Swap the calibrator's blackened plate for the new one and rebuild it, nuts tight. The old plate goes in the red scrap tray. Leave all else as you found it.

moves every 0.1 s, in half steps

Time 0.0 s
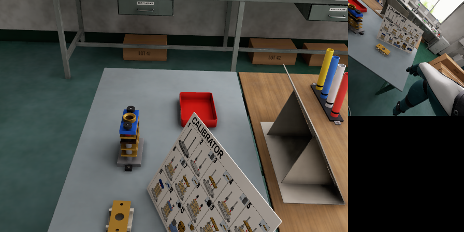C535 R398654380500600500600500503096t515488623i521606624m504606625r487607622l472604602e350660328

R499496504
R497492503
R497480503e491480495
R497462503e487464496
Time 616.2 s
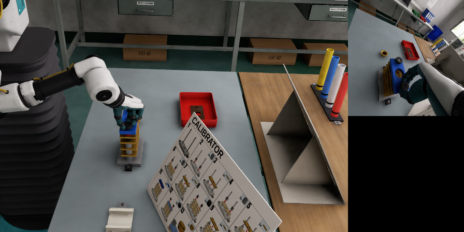C535 R468680492499600500564500577019t516529624i524562626m506565625r490542557l478541551e377643467

R500496500499542498500
R500496500500542500500
R500496500500544500500
R500496500498542501500
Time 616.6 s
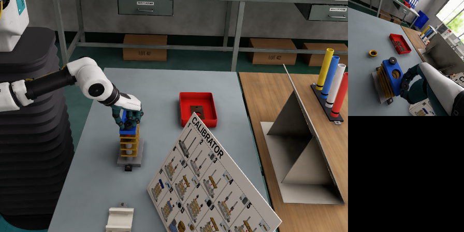C535 R469680492500600501583499556019t516529624i524562626m506565625r490542557l478541551e371641465

R497496499498542501500
R497498499498542501500
R499498498499542498500
R499498498498542501500
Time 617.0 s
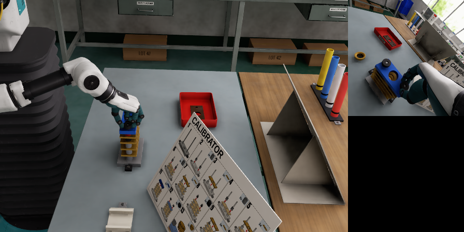C535 R469680493500600501595500531019t516530624i524562626m506565625r490542557l478541551e368644466

R499498498498542501500t501526490r500501499
R500498500498542501500
R499498498498544501500
R499498498498544501500
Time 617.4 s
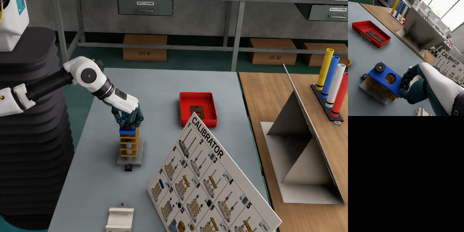C535 R469680493500600501600500503019t516530624i524562626m506565625r490543556l478541551e369653474

R497498499498542501500
R497498499498542501500
R496498497498542501500
R496496497498542501500
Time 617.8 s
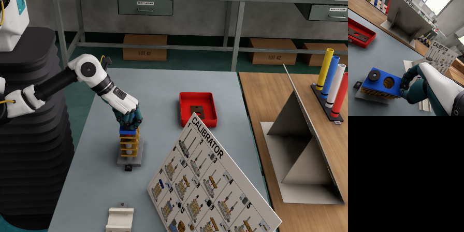C535 R469680493501600501597499475018t516530624i524562626m506565625r490543556l478541551e371663485

R496496497499542503500
R496498497499542503500
R496498497498542501500
R496496497498542501500
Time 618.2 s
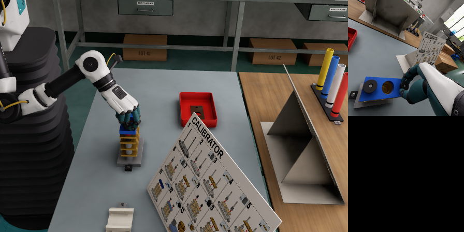C535 R469680492501600501586500450019t516529624i524562626m506564625r490543556l478541551e376670498

R495498498499542503500t499526490i497485494
R495498498499542503500
R495498498497542504500
R495496498496542502500
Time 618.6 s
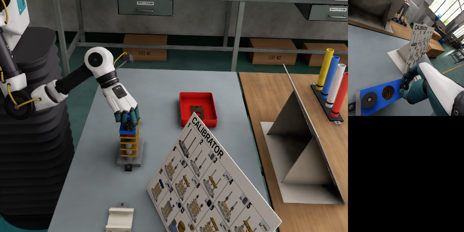C535 R469680492501600501569500428018t516529624i524561626m506564625r490543556l478541551e382673509

R495496498498544501500
R495496498498544501500
R493498499499542503500
R493498499499542503500
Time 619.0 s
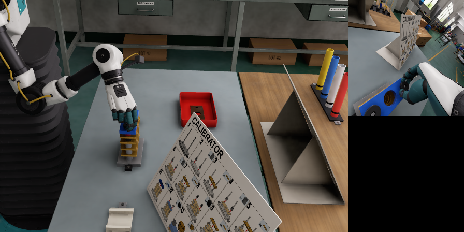C535 R469680492501600500546500411018t516529624i524561625m506564625r490543556l478541551e388673518

R493498499499540503500
R493496499499536503500
R493496499501528502500
R493498499500522500500
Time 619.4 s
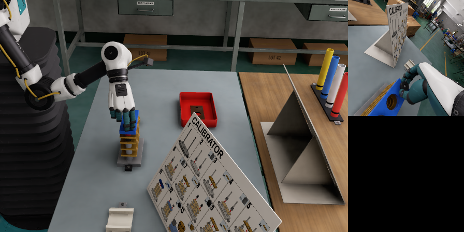C535 R469680492501600500524500403018t516529624i524561625m506564625r490543556l478541551e393671522

R493498499498514501500
hold
hold
R492496502501492502500t499521493i498490497m500491496
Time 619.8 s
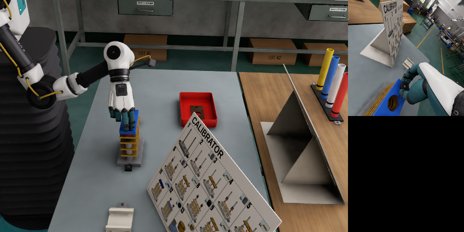C535 R469680492501600500518499402018t516529624i524561625m506564625r490543556l478541551e394671523

R492496502501482502500t500507498i499497499m500497499
R494496501501466502500t500499500i500501500m500501500
R494498501499452503500t499497500i500503500m500503500
R494496501498438501500t498495500i500504500m500505500
